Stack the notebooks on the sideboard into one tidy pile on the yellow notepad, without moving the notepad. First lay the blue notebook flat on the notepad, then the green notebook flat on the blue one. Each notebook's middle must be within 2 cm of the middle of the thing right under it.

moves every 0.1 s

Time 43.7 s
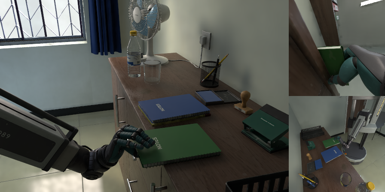C524 R505598388590493457494400504031t510500624i520543616m505549618r488554618l473558608e445612395

R496474507t509560478i501500500
R498499501500500500500t510563482
Rt507532486i499498499m500499500r500501500l499501500
R503509498t503516497i499500500m500501501r500501500
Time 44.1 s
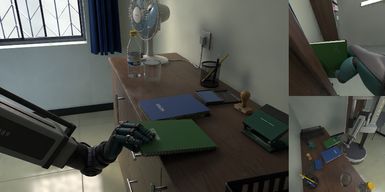C524 R504597389590493458494400504008t513531620i521554621m504555621r488557619l472560608e445610396

Rt502507501i500504501m500503502r500502500
Rt502506501i500504501l501500500
R500499501500500499500t502509499i500508502l500497500
R499494503500500497500t503517495i500502500m500499499
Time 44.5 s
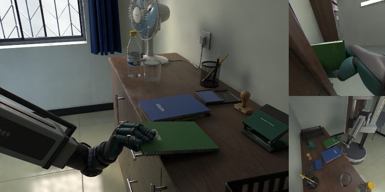C524 R504597389590492458494400504014t513530623i521561622m504558623r488559619l473561608e445610395

R499488506501500495500t504524491i500496499m500496498r500499500l500496500
R499486507501500494500t504526490i500492498
R499487506501500494500t504526490m500495498r500498499l500496499
R500492503t503524490r500497499
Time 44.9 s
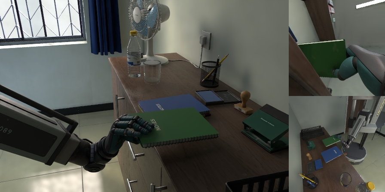C524 R503591391589486457487401503009t514533623i521557622m504557622r488559619l472560608e446608397

R501496502500500498500
R501499501t502522491i499496499l501499500
Ri499497499l501500500
R499500503t502521492l501499500
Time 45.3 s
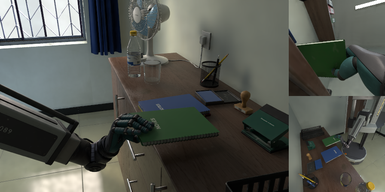C524 R503591391589486457486401504009t514533623i520557622m504558622r487559619l473562608e447608398

R495500516501499499500t502520492i500498499l500495499
R491500531
R488499543500498500500
R487499548500498501500t502521492l501499500
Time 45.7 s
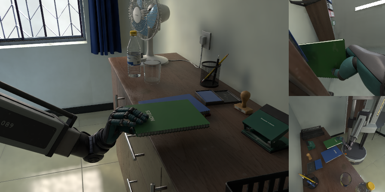C524 R499591404590486459486401503009t514533622i521558621m504557622r487559619l472560608e444609406

R486499550500498501500t502522491i500497499l501500500
R485500550500498500500i500496499m500494497l501498500
R486501549500498500500i500497499l501495499
R487503545500498501500r501496499
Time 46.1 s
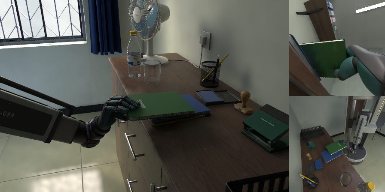C524 R493591425591488461488401503009t514533622i521558621m504557622r487559619l473561608e439609423

R492509532
R496515516t503523491i500496499l500499500
R500518505500499499500
R501516502t502524490m501493497
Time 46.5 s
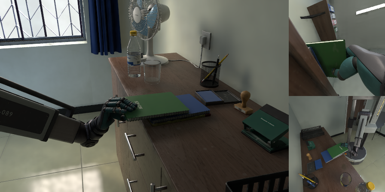C524 R492598431592488462488401503009t514534622i521558621m504558622r488559619l472561608e437614430

R501510501t502523490l501497499
Rt502522491r500496499l501496499
Rl500498500
R501500500t502521491l500501500
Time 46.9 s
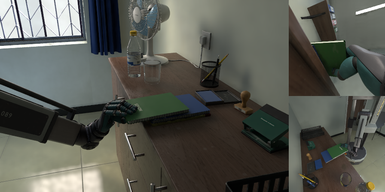C524 R492599431592487462488401503009t514534622i521558621m504557622r488558619l473560608e438617431

R501501500500500501500t501516494i500498499m500495498r500497499
Rt500505499i500499500m500498500r500499500l500499500
Rt500499500i500501500m500501500r501500500l500499500
Rr500501500l500500499
Rt500499500l500501500
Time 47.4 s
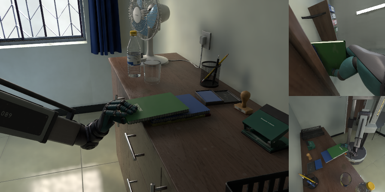C524 R491599431592488462488401503012t514532623i521559622m504559623r488559620l473560608e437616431

Rt500499500i500501500m500501500r500501500l500502500
Rt500497499i500503500m500503499r500503500l500503500
Rt500493500i500510501m500509500r501505499l500507500
Rt501491500i500514501m500512500r500509499l500512500
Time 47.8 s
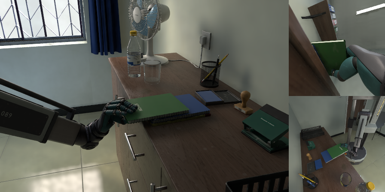C524 R492599431592488462488401503019t514529622i521563622m504563622r488563620l473564608e437616431

Rt501490500i500515501m500512501r500509500
Rr499510500l500508499
Ri500504500
Rr500504500l500503500
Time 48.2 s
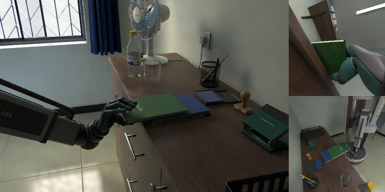C524 R492599431592488462488401503041t515520622i521578623m504575623r487574619l473576607e437616431

Ri500499500
R498500500501500501500i500498500
R484499496504499507500i500498500
R469498493509499514500
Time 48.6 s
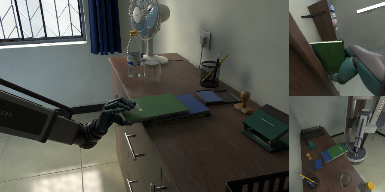C524 R489600430592492462492400501041t515519622i521576623m504575623r488576619l473577607e434615430

R464496491513501519500i500499500
R469496493515504522500
R480496496516508524500
R491496500517511525500
